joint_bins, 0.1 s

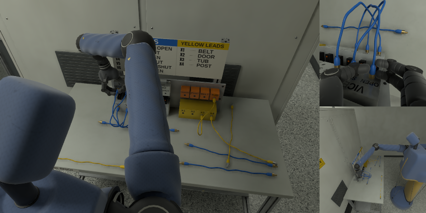R joints 106 -11 -128 58 -77 29 62, 895 114 145, -1 -24 -97, -5 97 -24, 12, tips 0 -18 158, 15 15 160, -15 17 160. Torso joints 761. Base. Camera -105 -270 1073, 70 10 -71, 14 -99 0

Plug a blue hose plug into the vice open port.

128 128 128 128 128 128 128 42 128 128 128 128 128 128 128 129 128 128 128 128 128
